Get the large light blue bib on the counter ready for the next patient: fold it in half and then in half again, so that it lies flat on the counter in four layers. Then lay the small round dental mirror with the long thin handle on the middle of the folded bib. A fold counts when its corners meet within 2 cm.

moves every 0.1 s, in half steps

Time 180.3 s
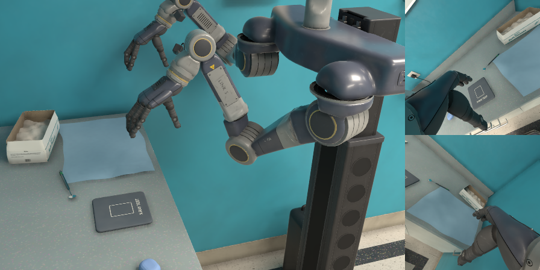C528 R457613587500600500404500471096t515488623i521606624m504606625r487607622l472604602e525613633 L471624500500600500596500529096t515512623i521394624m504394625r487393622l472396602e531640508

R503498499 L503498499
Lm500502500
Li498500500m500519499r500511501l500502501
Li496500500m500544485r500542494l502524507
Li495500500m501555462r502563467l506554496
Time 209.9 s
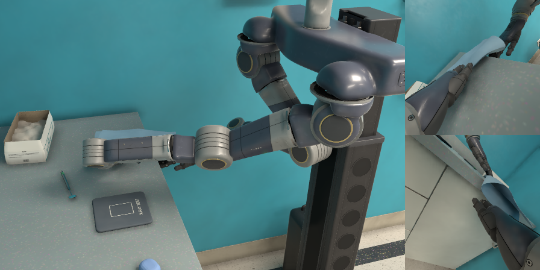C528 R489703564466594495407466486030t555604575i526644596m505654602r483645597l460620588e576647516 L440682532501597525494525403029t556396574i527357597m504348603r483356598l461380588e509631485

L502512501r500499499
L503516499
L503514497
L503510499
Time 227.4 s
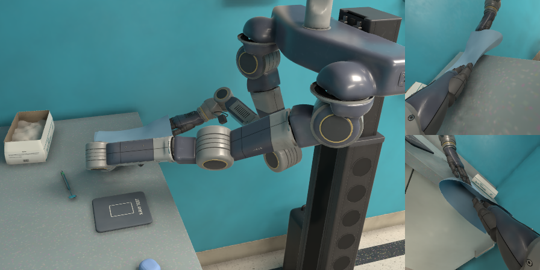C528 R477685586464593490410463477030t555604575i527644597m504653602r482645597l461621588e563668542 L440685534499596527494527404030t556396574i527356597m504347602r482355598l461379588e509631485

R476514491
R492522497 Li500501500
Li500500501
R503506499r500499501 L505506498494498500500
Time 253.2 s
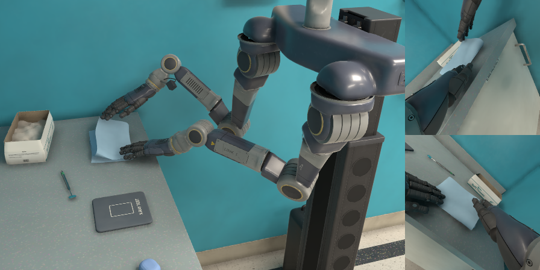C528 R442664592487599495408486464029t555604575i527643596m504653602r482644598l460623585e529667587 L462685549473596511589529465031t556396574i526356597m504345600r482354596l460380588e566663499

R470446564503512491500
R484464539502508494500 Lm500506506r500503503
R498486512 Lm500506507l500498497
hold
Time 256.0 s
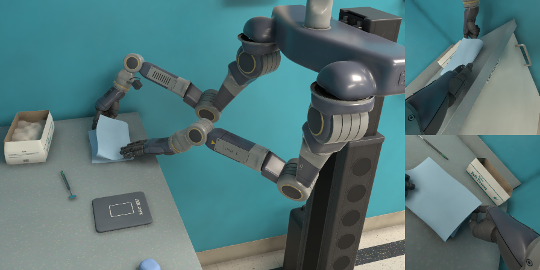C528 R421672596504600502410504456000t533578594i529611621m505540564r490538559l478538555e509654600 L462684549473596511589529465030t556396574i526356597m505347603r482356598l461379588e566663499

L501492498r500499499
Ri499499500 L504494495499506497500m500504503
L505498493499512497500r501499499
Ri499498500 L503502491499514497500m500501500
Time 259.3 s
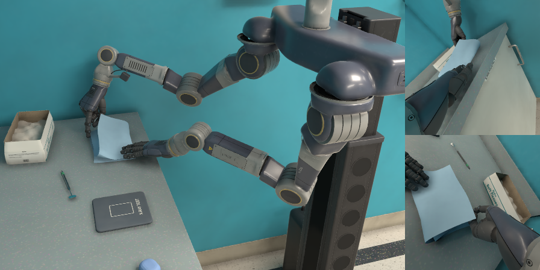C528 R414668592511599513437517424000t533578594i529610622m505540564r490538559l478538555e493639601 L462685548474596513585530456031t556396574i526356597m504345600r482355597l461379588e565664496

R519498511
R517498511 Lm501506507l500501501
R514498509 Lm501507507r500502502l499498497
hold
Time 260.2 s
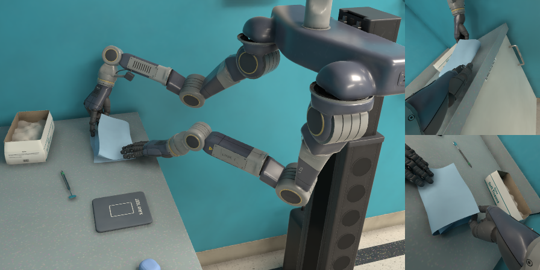C528 R416669594511599513437517424000t533578594i529610622m505540564r490538559l478538555e495641602 L462685548473595514585530456030t556396574i526356597m504346601r482356598l460379588e565664496

R503506499 L503506497
R503504499 L503500497
L503494497m501507507
L503490499
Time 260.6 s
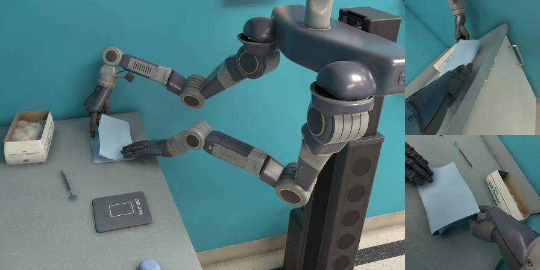C528 R416670594510599512437516424000t533578594i529610622m505540564r490538559l478538555e496641602 L462684547474596513585529456030t556396574i526356597m504348603r482356599l460379588e564664496

R503502499503500499500 L503488499r500499499
L503490499
L501490498m500502502
Ri499500499 Lm500500501
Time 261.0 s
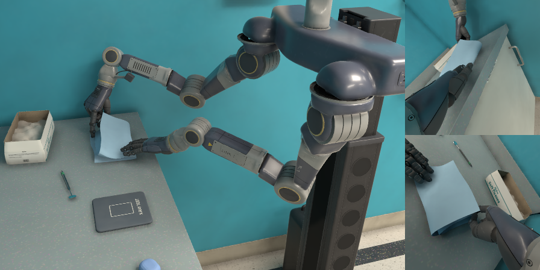C528 R416670594510599513437516424000t533578594i529610622m505540564r490538559l478538555e496641602 L462682547475596513585528455028t556396574i526356597m505351607r482356598l460379588e564663497

Lm500499499
Lm499498498l500501501
Lm499498498l500498497
Ri500499501 Lm499497497
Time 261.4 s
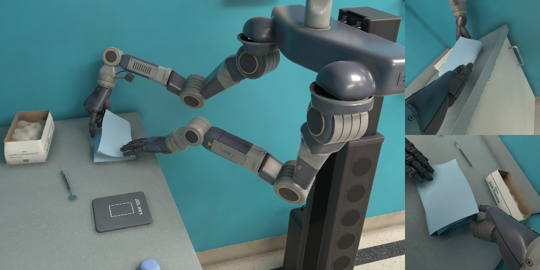C528 R416670594511599513437517424000t533578594i529610620m505540564r490538559l478538555e496641602 L462681547475596513585528455029t556396574i526356597m504349605r482356598l461381590e564663497

hold
Lm500499498
hold
L502500501500498500500
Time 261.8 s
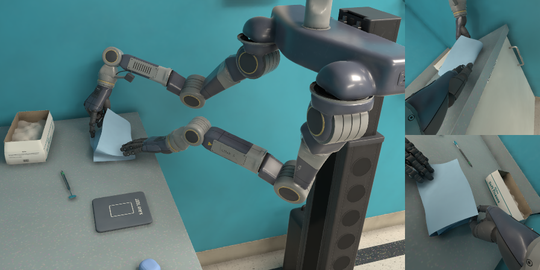C528 R416670594511599513437517424000t533578594i529610621m505540564r490538559l478538555e496641602 L462681547475596513585528455030t556396574i526356597m504347602r482355598l461379588e564663497

L501502503500494500500
L500504504500490500500
L500506504500490500500
L500508504500490500500e508494514
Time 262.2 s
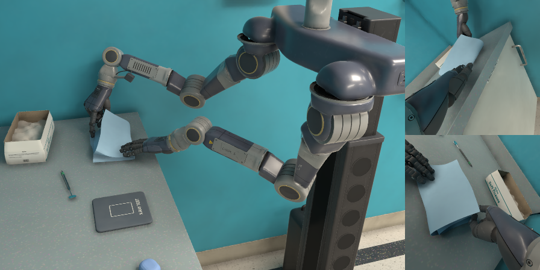C528 R416670594511599513437517424000t533578594i529610621m505540564r490538559l478538555e496641602 L462682548475596511588527461030t556396574i526356597m504347602r482355598l461379588e564663499

Ri499499501 L501510503500492500500
L502512501500494500500
L503514499
R500500500 L503514499m500501502
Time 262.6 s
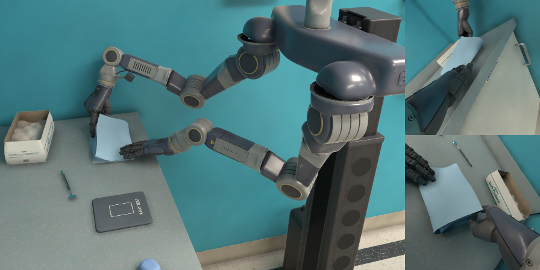C528 R416670594510599513437516424000t533578594i528610622m505540564r490538559l478538555e496641602 L462685549474596510589528465031t556396574i526356596m504345599r482354597l461379588e566662500

R496490499 L501512498m500502503
R492480497 Lm500503504
R489470494 Li500501501m500504505
R493468491i501500500 Lm500505506r500503503
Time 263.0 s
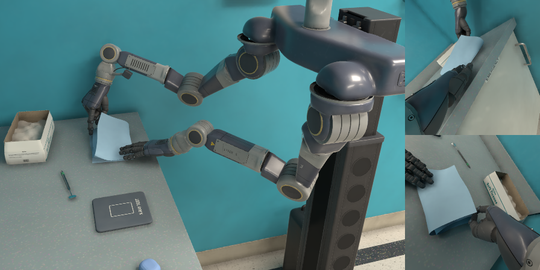C528 R414666594511598513437517424000t533578594i528609622m505540564r490538559l478538555e493638602 L461685549472596511589529465032t556396574i527356596m505344598r482353595l461379588e566663499

R504474489 Lm500506507
R512486490 Lr500503504
R513502494 Li501501501m500506507r500503504l500501501
R509516499 Lm500506507l499498497
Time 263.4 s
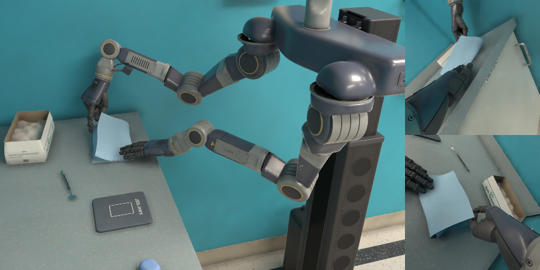C528 R416664592511598514437517424000t533578594i529609622m505540564r490538559l478538555e493639602 L461685549472595511589530465031t556396574i527356596m505345600r482354596l461380588e566663499

R506522502e509506503 Li501501501m499507508
R507522505 Li500501501r500503504
R506516507 Lm499507508r500503504
R506510507
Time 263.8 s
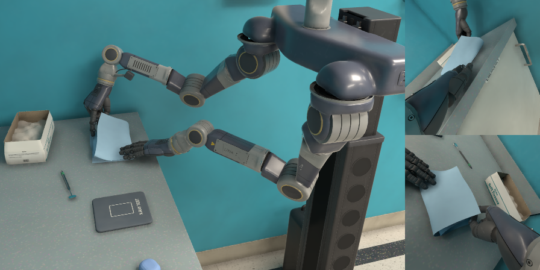C528 R417668593511598513437517424000t533578594i529609622m505540564r490538559l478538555e496640603 L461685549472595511589530465030t556396574i527357597m504345601r482355597l460379588e566663499

R505504508 Lm500508508r500502501l500498497
R507502509
R507500509 Lr500502501
R507498509 Li500499500r500503502
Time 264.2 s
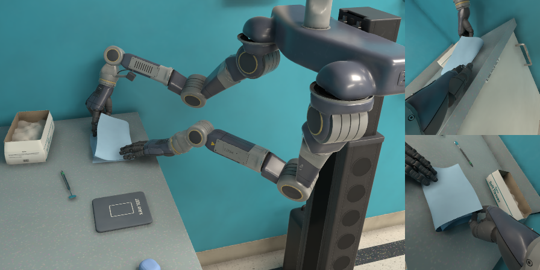C528 R418669595511598513437517424000t533578594i529609622m505540564r490538559l478538555e497641603 L461685549472595511589530465030t556396574i527357597m504346601r482355597l461380588e566663499

Lm500508508
R502498501 Lr501502503
Lm500508509r501503504
hold
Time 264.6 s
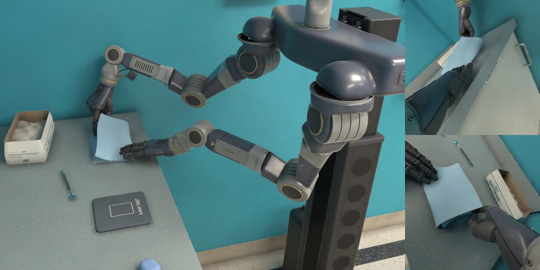C528 R418669596511598513437517424000t533578594i529609622m505540564r490538559l478538555e497641604 L461685549472595511589530465030t556396574i527356597m505346601r483356598l461380588e566663499

Lr500502503
R503502499
R503504499 L505506498
L505492498
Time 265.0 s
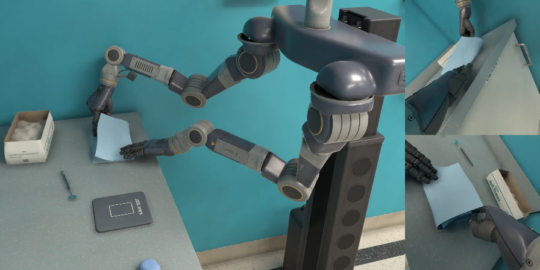C528 R418670596511599513437517424000t533578594i529609622m505540564r490538559l478538555e497641604 L462684549472595511589530465030t556396574i527356597m505347602r482356599l461380588e566663499

Ri500500499 L503478503r500502502
L503466514500504496500m499507507r500500499
Ri500501499 L503458527500508496500m499504503r500498498
R503500499 L500460545498512495500m500498498
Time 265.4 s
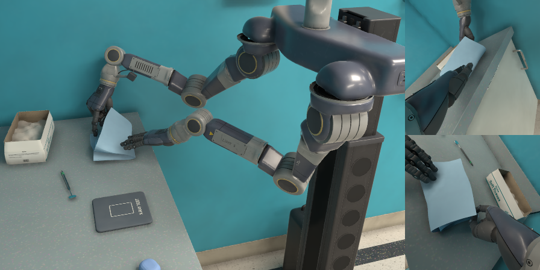C528 R418670596511599513437517424000t533578594i529610621m505540564r490538559l478538555e497641604 L462677554475596511588527461026t556396574i527356597m504354610r482356598l461379588e564660503

L496468556498516495500m501494493r500499499
L485482552499520497500m501493493
Ri499500501 L473498537500524500500
L465518515502522501500e461484507
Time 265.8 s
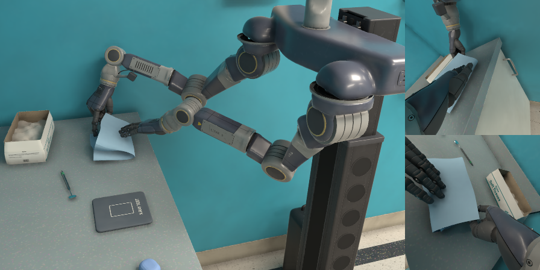C528 R418670596511599513437517424000t533578594i529611621m505540564r490538559l478538555e497641604 L457675564479597513581525447030t556396574i527356597m504347602r482356598l461379588e556654509

L458530497503518503500e463490497
L454530492503512503500e462492494
Ri500499500 L454522492503506503500
L460516494
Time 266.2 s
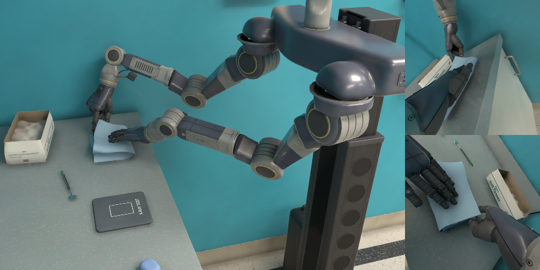C528 R418670596511599513437517424000t533578594i528610621m505540564r490538559l478538555e497641604 L447681563479596516576527441030t556396574i527356597m504347602r482356598l461379588e548652508

L470512493i500500499
L484504496
hold
Ri500498501 L503500499
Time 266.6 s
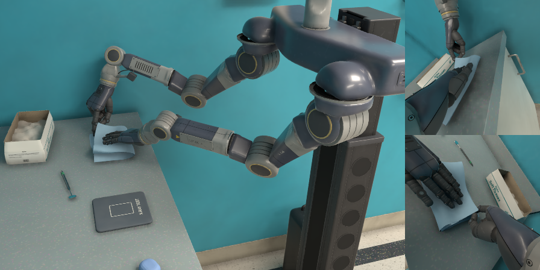C528 R418670596511599513437517424000t533578594i528611621m505540564r490538559l478538555e497641604 L444682562478596517576527441029t556396574i527359600m504347602r482356598l461379588e545650508

Li500501500l500501501
Ll499498497
L501502498i500500499
L497504497i500495493
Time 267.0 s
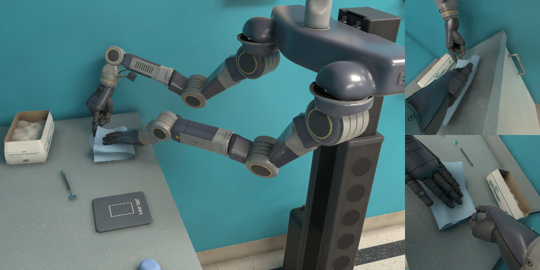C528 R418670596511599513437517424000t533578594i529610621m505540564r490538559l478538555e497641604 L443683562478596517576527442028t556396574i526360602m504347602r482356598l460380588e545650508

L491504497i500494492
L487504495i501495491
Ri501498500 L487500495i500500499
L487498495i500500499
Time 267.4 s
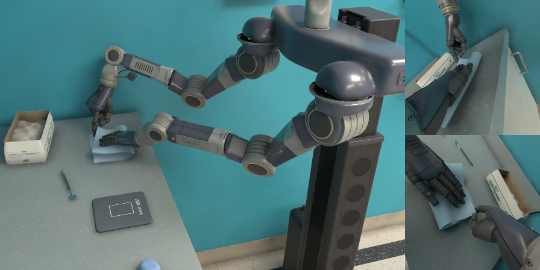C528 R418670596511599513437517424000t533578594i529610621m505540564r490538559l478538555e497641604 L440683561478596517576527441030t556396574i527357596m505347602r482356598l460379588e542649507

L493500495i500500501
L499500497
Ri500498501 Ll500498497
hold
L503498499
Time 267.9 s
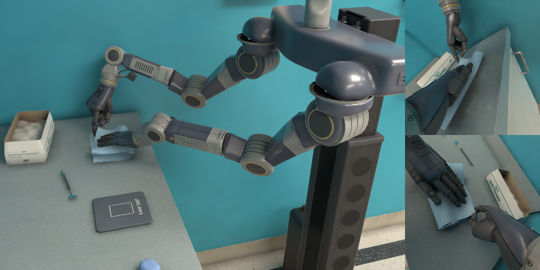C528 R418670596511599513437517424000t533578594i529609621m505540564r490538559l478538555e497641604 L439684561478596517576527441030t556396574i527356596m505347602r482356598l461379588e541648507

Ri499499501 L504488500
L506472500
L516464508502494501500
L530464517502488501500
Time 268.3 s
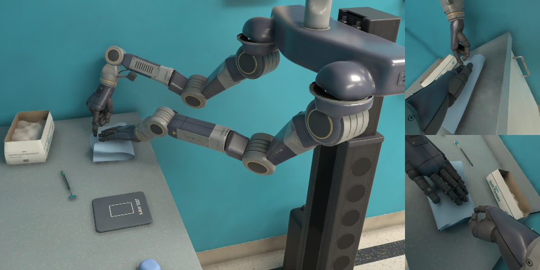C528 R418670596511599513437517424000t533578594i529609622m505540564r490538559l478538555e497641604 L442678562478596517578528444030t556396574i527356596m505347602r482356598l461379588e542648508

L545470527498480499500
L556472538498472499500e553494530
L562480544500468500500e555490531
L560488546500468500500
